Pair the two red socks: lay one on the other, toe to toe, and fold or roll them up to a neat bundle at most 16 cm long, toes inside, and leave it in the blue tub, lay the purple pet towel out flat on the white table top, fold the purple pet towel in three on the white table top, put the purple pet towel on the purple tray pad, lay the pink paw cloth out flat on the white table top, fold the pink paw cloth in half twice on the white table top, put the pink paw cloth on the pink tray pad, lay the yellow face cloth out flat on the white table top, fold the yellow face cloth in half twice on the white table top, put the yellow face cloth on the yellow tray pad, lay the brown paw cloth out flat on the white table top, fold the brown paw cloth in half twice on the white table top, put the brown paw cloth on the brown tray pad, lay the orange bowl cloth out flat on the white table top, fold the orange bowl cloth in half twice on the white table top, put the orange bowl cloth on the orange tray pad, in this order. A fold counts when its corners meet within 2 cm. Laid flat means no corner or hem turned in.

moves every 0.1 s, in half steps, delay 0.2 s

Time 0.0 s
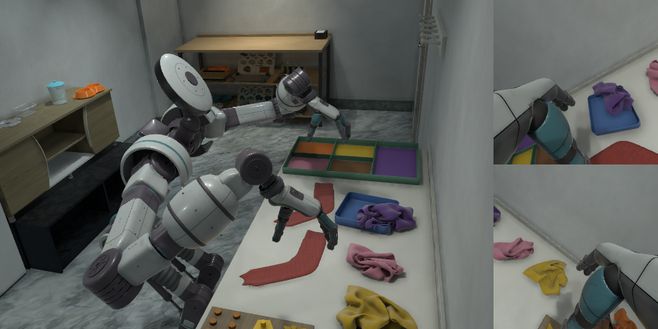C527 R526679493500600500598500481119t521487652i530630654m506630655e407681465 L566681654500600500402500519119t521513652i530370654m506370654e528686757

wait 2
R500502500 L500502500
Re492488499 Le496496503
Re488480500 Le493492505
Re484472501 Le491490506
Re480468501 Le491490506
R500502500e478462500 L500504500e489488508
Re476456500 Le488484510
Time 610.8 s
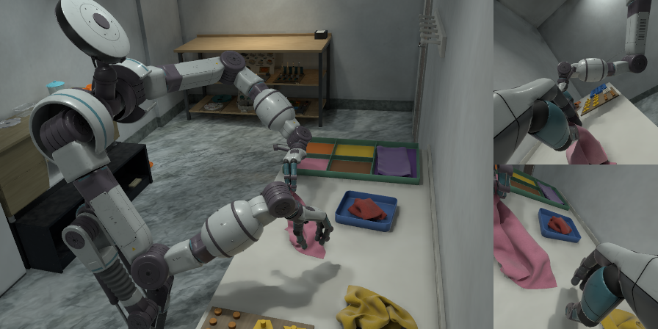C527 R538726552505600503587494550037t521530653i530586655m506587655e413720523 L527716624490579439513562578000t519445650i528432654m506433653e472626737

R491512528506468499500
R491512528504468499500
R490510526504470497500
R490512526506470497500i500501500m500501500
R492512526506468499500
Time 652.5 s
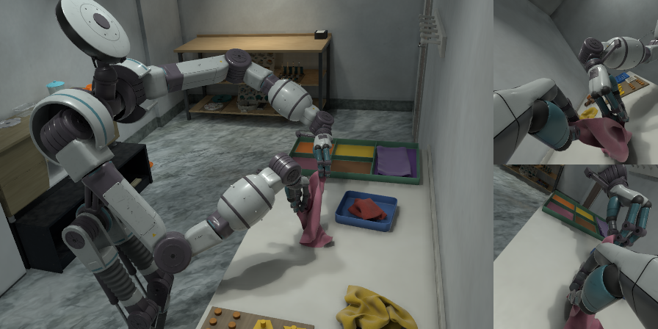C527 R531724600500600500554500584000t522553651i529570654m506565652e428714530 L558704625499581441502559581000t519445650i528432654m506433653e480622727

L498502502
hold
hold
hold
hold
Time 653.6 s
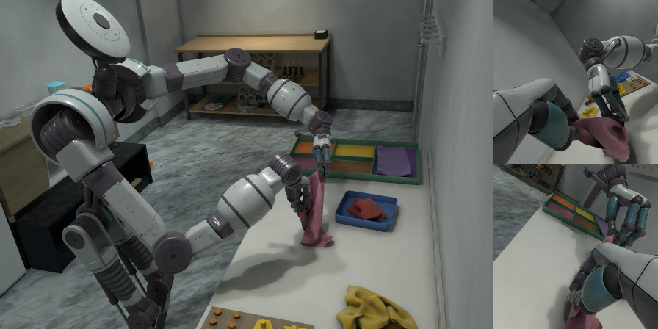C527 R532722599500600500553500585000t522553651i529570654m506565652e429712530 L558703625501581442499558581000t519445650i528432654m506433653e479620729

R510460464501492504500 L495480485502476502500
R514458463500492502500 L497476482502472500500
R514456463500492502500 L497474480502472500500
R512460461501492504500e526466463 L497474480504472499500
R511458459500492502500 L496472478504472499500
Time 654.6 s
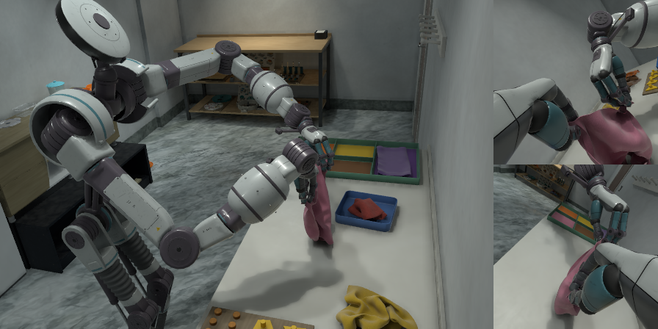C527 R537701579496600501541500591000t522553651i529570654m506565652e440697515 L557691615525584452460554574000t520445650i528432654m506434653e469615741

R509466460500494502500 L496480474504474501500
R509468460500494502500 L495478470505472503500t504478490
R507468460500494502500 L495482472505472505500
R505468460500494502500 L497480470505474505500
R505468460500494502500 L496482468503474506500
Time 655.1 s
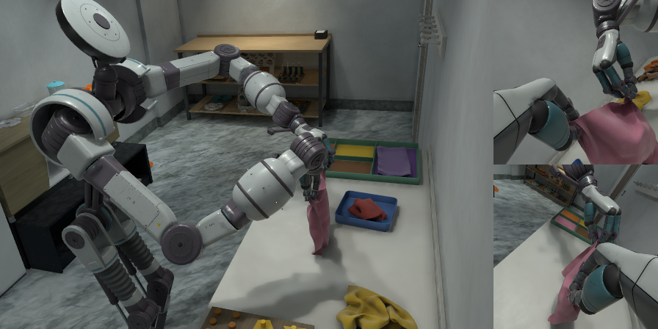C527 R539692569495600502536500593000t522553651i529570654m506565652e444690510 L556686609532587463441549564000t521445650i530432654m506434653e469619741

R507470460500494502500 L494482467505472505500
R507472460500494502500 L494482467505472505500
R507472458500494502500 L494482465505474503500
R505474459500494502500e507466472 L493484463505474503500
R505474459500494502500e506458462 L495486462505472505500
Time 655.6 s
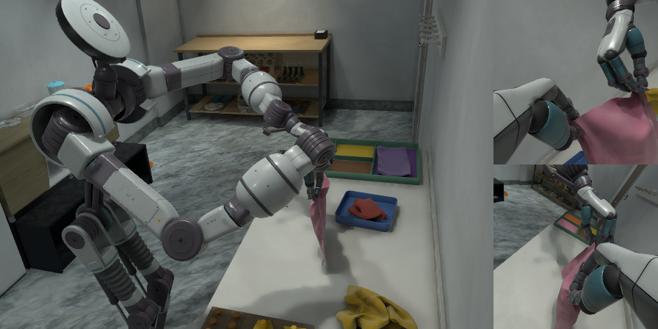C527 R540685560493600502531500595000t522553652i529570654m506565652e446685507 L555682602535590473426544551000t521445650i530432654m506434653e474620735

R505474460500496502500 L495486462505474505500
R504478465500496502500e503464469 L494488465507478505500
R501486473500496502500e498468468 L493492473505482503500
R502486479500496500500 L497492480504486501500
R500494490e498488486 L498496490502492502500
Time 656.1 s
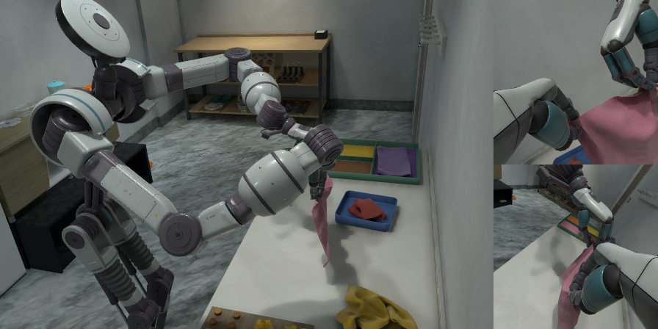C527 R542678549491600502527500596000t522553652i529570654m506565652e447674497 L554678593535592485414538533000t521445650i530431654m506434653e484618721

hold
hold
hold
hold
L500500498
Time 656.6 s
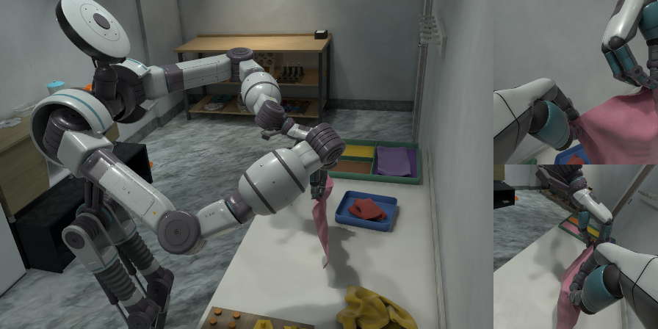C527 R542677548491600502526500597000t522553652i529570654m506565652e447672496 L554678592535593488412537531000t521445650i530431654m506434653e485618718

hold
hold
hold
hold
hold
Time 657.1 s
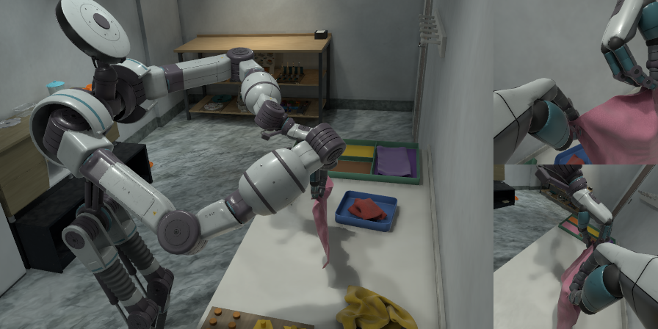C527 R542678548491600502526500597000t522553652i529570654m506565652e447672496 L554678591535593488412537531000t521445650i530431654m506434653e485618718

hold
hold
hold
hold
hold
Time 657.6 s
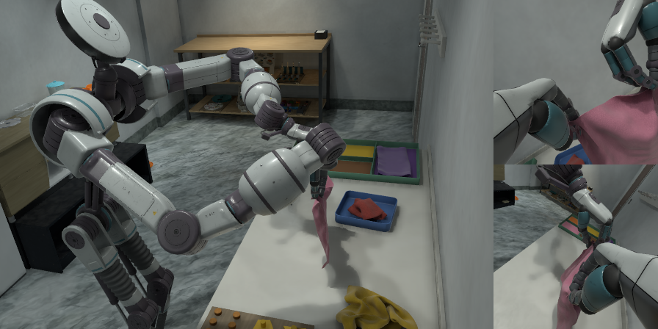C527 R542678548491600502526500597000t522553652i529570654m506565652e447672496 L554678591535593488412537531000t521445650i530431654m506434653e485618718

hold
hold
hold
hold
hold
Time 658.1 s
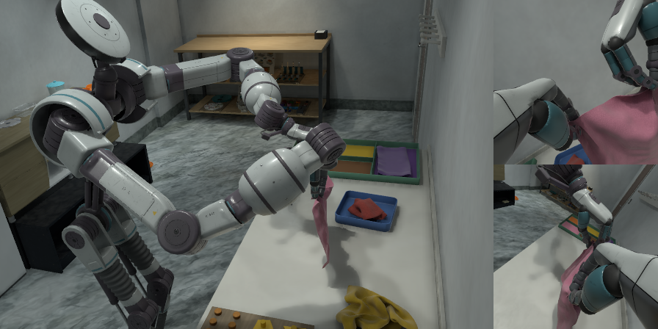C527 R542678548491600502526500597000t522553652i529570654m506565652e447672496 L554678591535593488412537531000t521445650i530431654m506434653e485618718

L502500500
R508500499500500498500 L512500498
R518502497499500496500 L524500496500498500500
R530504495499500492500 L535500494
R535510494498500490500 L543502492500498500500e511496480
R537514493498500490500 L548504494
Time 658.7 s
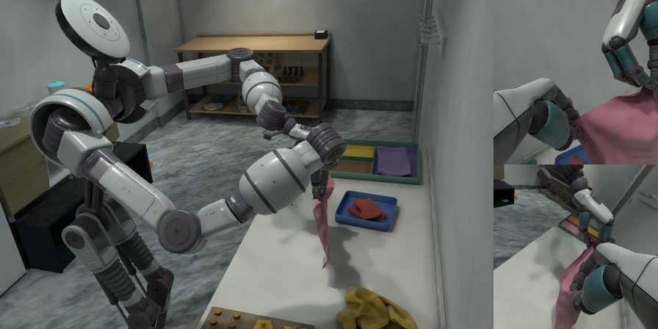C527 R544678547493600502526500597000t522553652i529570654m506565652e448671496 L557677591535593488412537530000t521445650i530431654m506434653e486618716

R538520495499500492500 L546504496500498500500
R540528495497500494500 L544510498
R536538496 L539518503e504508487
R516544501500500498500 L519528507
R495544505 L495528507
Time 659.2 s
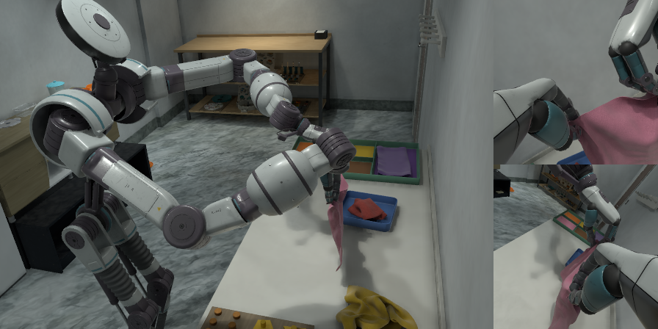C527 R554683545499600500526500597000t522553652i529570654m506565652e452669500 L569679590535593489412537529000t521445650i530431654m506434653e488619712

R471544509 L471534509
R457538512 L459528509500500498500e491516520
R451532513 L453530510
R453534510t503525488 L453532512500500498500
R457532512 L456532514499500496500
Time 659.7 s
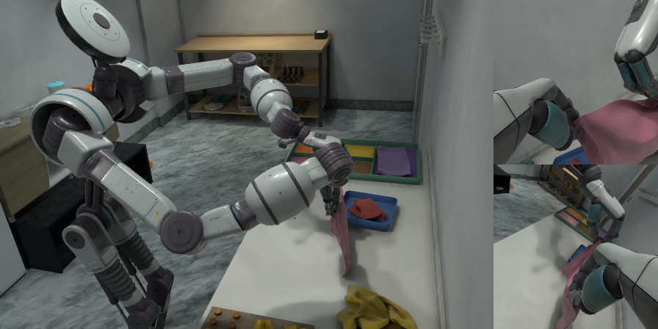C527 R550694548500600500526500597000t522553652i529570654m506565652e444678497 L565687592536593488412538529000t521445650i530431654m506434653e487623715

R459532511 L458532514e489518520
R457530512 L455532512500500498500
R455528512e466534494 L455530510500500498500
R457530512 L455534512497500496500
R459532511 L458536514497500494500
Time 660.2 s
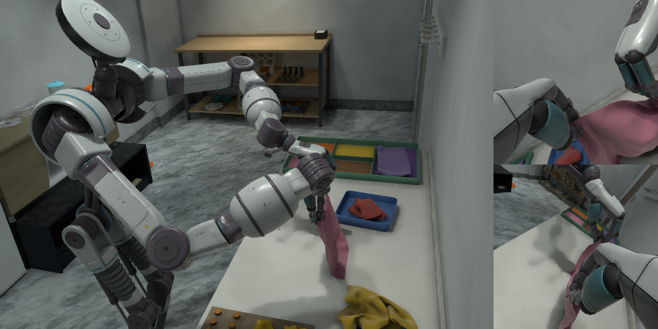C527 R539702550500600500526500597000t522553651i529570654m506565652e437685494 L554695595538592488413540529000t521445650i530431654m506434653e484628719

R459534511 L460540513499500494500e488530514
R462534513 L461538511499500492500
R461534511 L461540511497500492500
R461534511 L460540513497500494500e486530513
R463534510 L460538513499500494500
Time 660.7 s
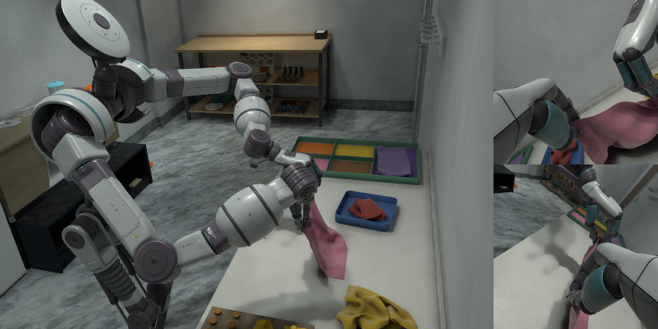C527 R528711554500600500526500597000t522553651i529570654m506565652e425694491 L542705598543589486416546528000t521445650i530431654m506434653e479638725

R464534512 L461540511499500492500
R461534511 L463542510497498492500
R461534511 L461542511497500494500e485532509
R463534510 L462540513499500494500
R464536512 L463540510499500492500
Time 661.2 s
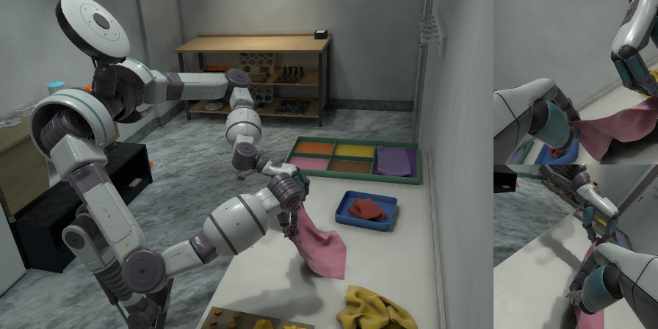C527 R518720557500600500526500597000t522553651i529570654m506565652e416700489 L532715601549586484418551526000t521445650i530431654m506434653e476647728

R463536510 L461540511497500492500
R463534510 L463540510497500492500e487530504
R463532510 L461540511499500494500
R463534510 L461540511499500494500
R463534510 L459542511497500492500
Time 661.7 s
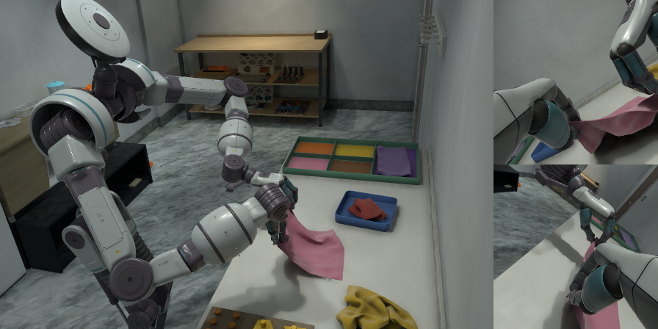C527 R508729559500600500526500597000t522553651i529570654m506565652e407704488 L522725604554582482422557526000t521445650i530431654m506434653e472655729

R461532511 L462542513496500490500e484534503
R461532511 L462542513498500490500
R461532511 L461538511499500492500
R461532511 L457538512497500492500
R460532513 L457536512496500490500e484532499
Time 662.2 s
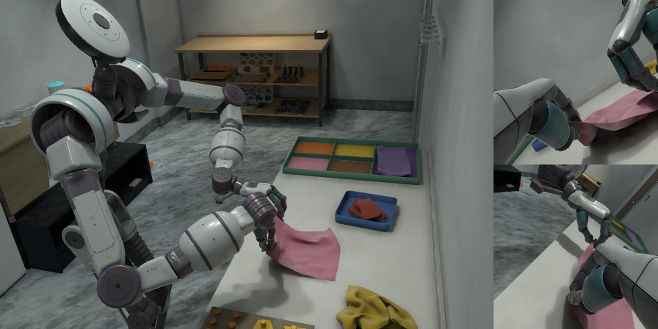C527 R498738562500600500526500597000t522553651i529570654m506565652e397708487 L512735607560578480426563525000t521445650i530432654m506434653e467664730

R458530514 L458534514496500490500
R457528512 L459532511497500492500
R457526510 L457530512499498492500e484530499
R459520509 L459524511499498492500
R467516508 L467518510499500494500
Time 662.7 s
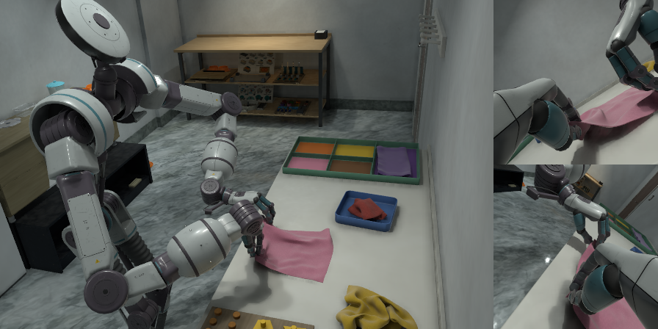C527 R487745565500600500526500597000t522553651i529570654m506565652e387711486 L501744610565573478431569523000t521446650i530432654m506434653e462672730

R477512506 L475514508499500496500
R487506504
L496504501
hold
hold
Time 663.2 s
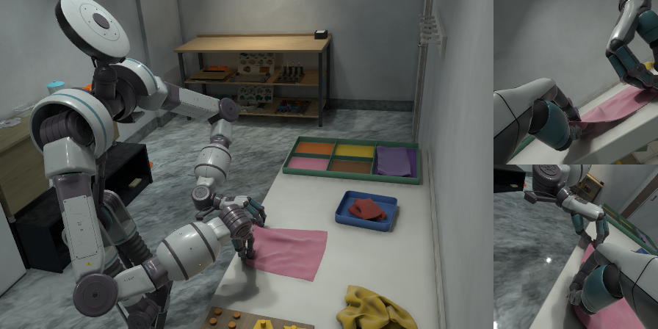C527 R480748567500600500526500597000t522553651i529570654m506565652e382712485 L495747612568570478434572522000t521446650i530432654m506434653e460676730

hold
R499504494 L504500510e503492506
R498506490t503525489i500479492 L505502517
R498504488t502517493i501485494m500498499 L505500515t503485494i499514494m500503498
R496502489t500504499i501493498m500502501 L501498508t501499500i500505498m500498501
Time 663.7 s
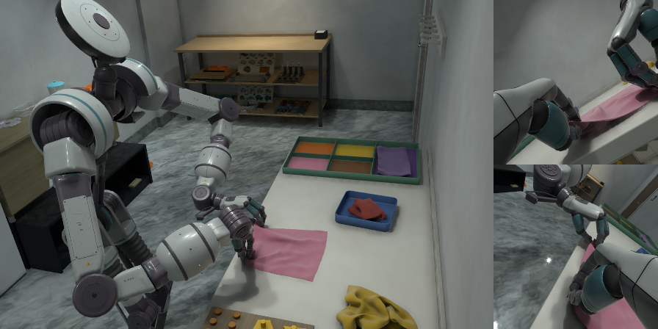C527 R480749566500600500526500597000t522553651i528571654m506565652e382712484 L495748614568570478434572522000t521446650i530432654m506434653e460675731

R496502487t499490501i501503499m500509502 L501498504t501512503i500495500m500491502
R496502489t498493502i499500500m500506503 L498498502t501510503i500498500m500494502
R499500492t498489501i500504500m500509502 L498498502t501513502i500494500m500493501
R500500498t499491501i500507501m500508501 Lt500510501i500492501m500494501
Rt500490500i501509500m500511500 Lt500509500i500491500m500492500
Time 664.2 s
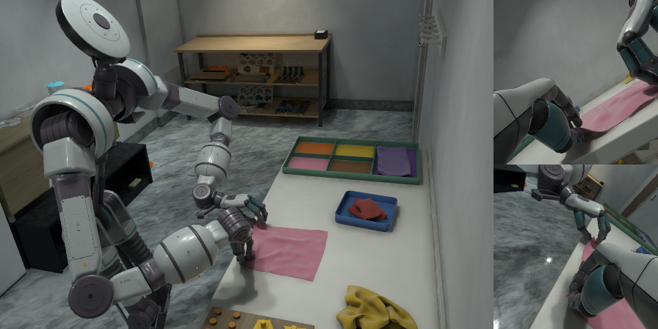C527 R479749563500600500526500597006t522545653i529571654m506571654e380711483 L495747615568570478434572522006t522455653i530429654m506428654e459674733

Rt500490500i500510500m500510500
Ri500507500 Lt500506500
hold
Lt500506501
hold
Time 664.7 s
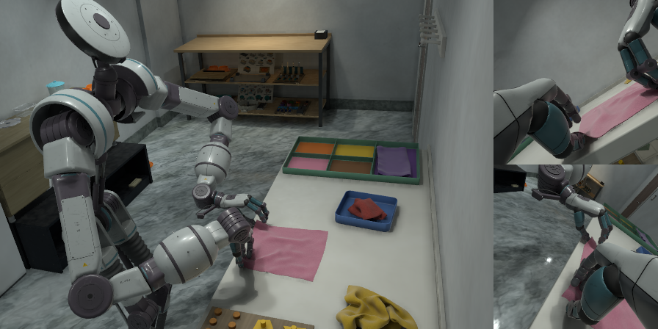C527 R479749563500600500526500597032t521532653i530584655m506585655e380711483 L495747615568570478434572522022t522462652i530419654m506419655e459674733

R499500496 L492500503t499507502
R499496492t501499500i500501500 L481500507t499509502i500499501m500498500
R496488490t501496500i500505500m500504500 L460496517i500499500e486498515
R496478490t500495500m500505500 L447488523500502502500t499510501i500498500
R502464489t500496500 L462468529504508511500t500511501i500497500m500498500
R506454491 L489448528508514521500t500505500i500499500m500499500e489420563
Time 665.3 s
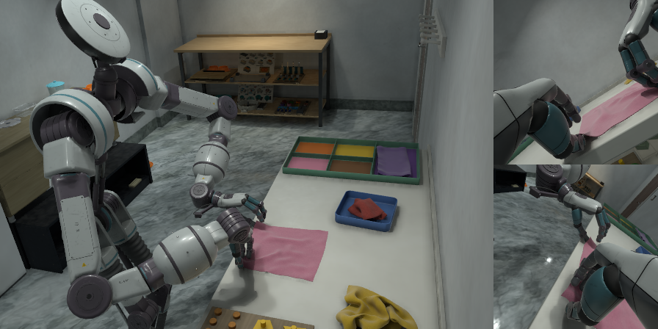C527 R479748562500600500526500597037t522530653i530587655m506587655e380709481 L490746617568570478434572522028t521466653i530418655m506418655e456673736

R513448492 L507432529511516527500t501500499i500497500m500497500
R513454494m500499500 L509434529511518529500t500497499m500497500
R515458495 L513442526512522524500
R513462496500502502500t500501500i500499500 L518454521512528520500i500498500e469406556
R515466495 L525462518511530518500t500499500i500499500
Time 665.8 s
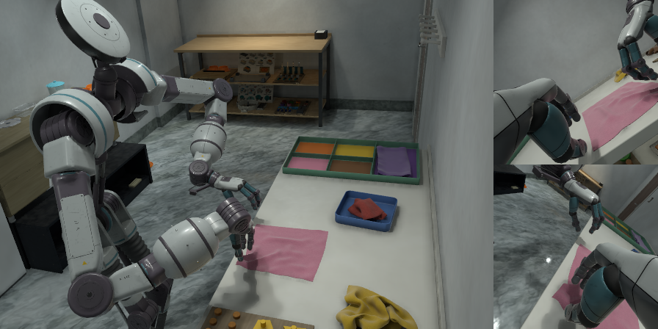C527 R481736559500600500526500597042t521527653i530589655m506589655e385706479 L487733625550583477425556536037t521472653i530415655m506414655e451650753

R518468497500502500500t500501500 L535464514511530518500
R519468495m500499500 L543468511513528518500
R519474495500502500500 L548472508513528516500m500499500
R521480494500504500500t500501500i500499500 L551478503511526516500
R520482497 L551484501509524517500
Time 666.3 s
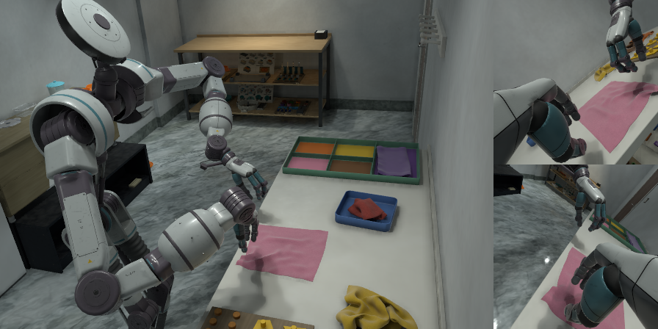C527 R485727558500600500527500596040t521528653i530588655m506588655e390704479 L494724629531592477430538561037t521471653i530413655m506413655e446632760

R516488497 L544490498508520513500e526458483
R511494496 L534492498506516509500
R508496497 L518496499503508506500
R502500500
hold
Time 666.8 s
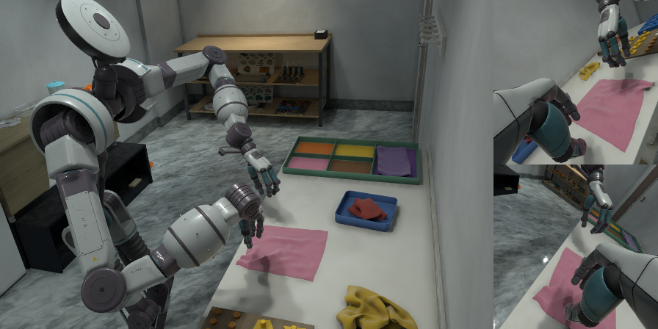C527 R490724557500600500529500596039t521529653i530587655m506588655e394703479 L505721629517596479440527575038t521471653i530413655m506412655e452621757

hold
R491506508502502500500
R480516516504504499500
R472528523506504497500
R466534528508504497500
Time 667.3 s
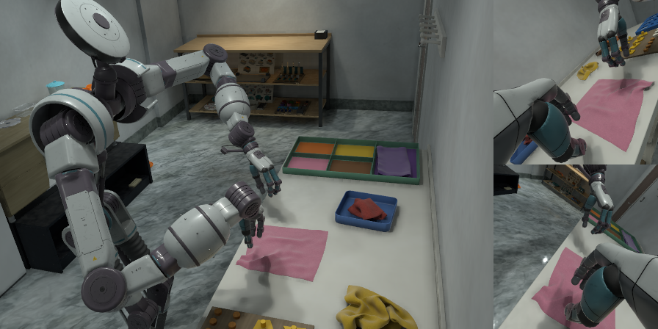C527 R489725559500600501529499596039t521529653i530587655m506588655e391704480 L505721629516597480439526575038t521471653i530413655m506412655e452621757

R464542529510504496500
R470548526510504496500
R477552520510504496500
R482552513510506496500
R489552506508504497500
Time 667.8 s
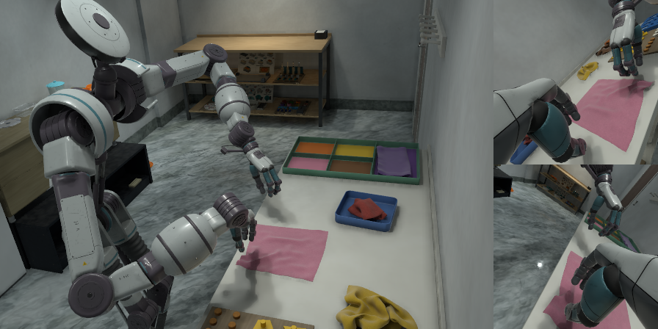C527 R481735566503600508533491594039t521529653i530587655m506588655e379710482 L505721629516597480439526575038t521471653i530413655m506412655e452621757

R494550503506502499500
R500542500
R500532500
R500518500
hold
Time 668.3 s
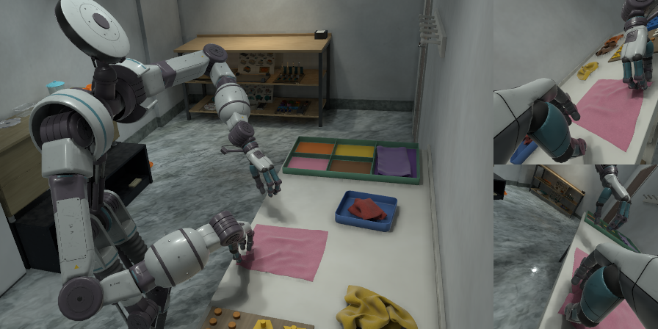C527 R479747567504599513535486593039t521529653i530587655m506588655e372713484 L505721629516597480439526575038t521471653i530413655m506412655e452621757

hold
hold
R499502496t500499500
R497502494
R496502490
